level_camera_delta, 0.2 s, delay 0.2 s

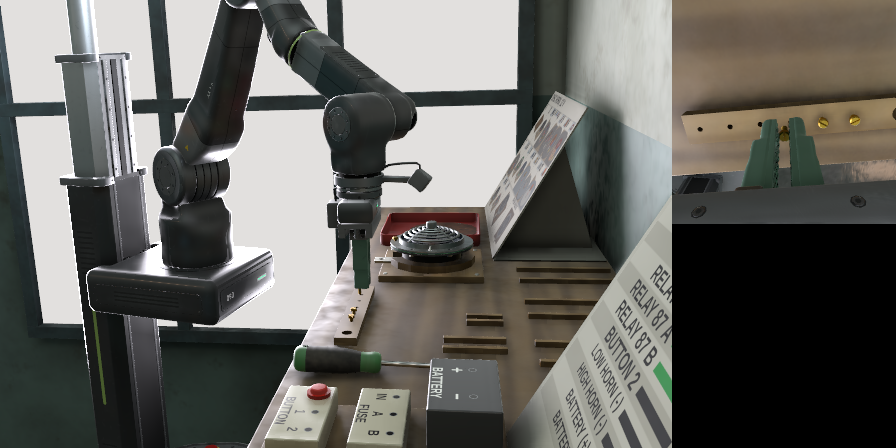R 26 325 1027, 0 100 0, -16 0 -99, 8. Base. Camera 378, -1 23 97, 100 4 0

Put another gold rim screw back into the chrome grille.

R567474570500500500492 B500500500
